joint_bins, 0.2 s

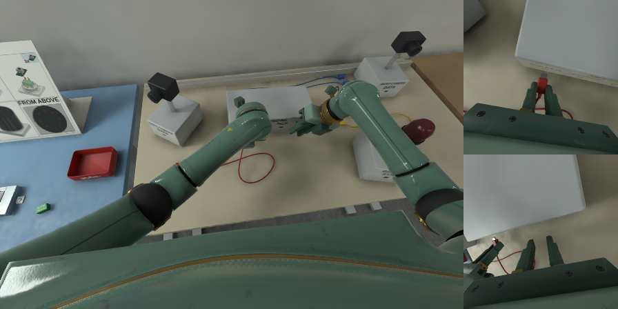R joints 19 38 -17 100 88 -97 57, 461 -271 65, 21 38 -90, -9 -91 -41, 24. L joints 37 -14 -55 70 34 -105 87, 467 -95 41, 37 -1 -93, -3 -100 0, 16. Torso joints 377. Base. Camera 117 -8 595, 47 -6 -88, -12 -99 0

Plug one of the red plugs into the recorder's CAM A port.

128 128 128 128 128 128 128 56 129 129 127 126 126 132 127 1 128 128 128 128
